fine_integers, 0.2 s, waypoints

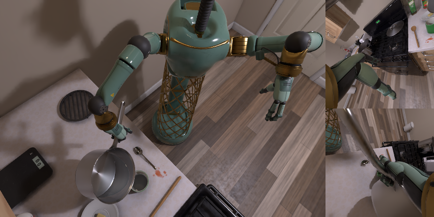R 459 -327 201, 5 -43 -90, 39 84 -38, 0, tips 52 83 65, 17 28 56, 3 33 58. L 385 190 354, 0 0 -100, -100 0 0, 81, tips 13 10 103, 18 -89 104, 3 -89 105. Camera 662 -174 875, -44 4 -90, 0 100 5
45853,-32667,20062,5699,28824,-6421,0,5188,8293,6514,1672,2761,5618,309,3277,5822,38479,19009,35382,-22219,22206,62,8060,1270,1027,10333,1783,-8898,10428,347,-8946,10526

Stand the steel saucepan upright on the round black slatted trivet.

46387,-32652,20378,5168,28310,-6932,0,5390,8064,6659,1854,3126,5128,439,3407,5149,38378,19117,35398,-22219,22206,46,8060,1269,1027,10333,1784,-8897,10428,347,-8946,10527
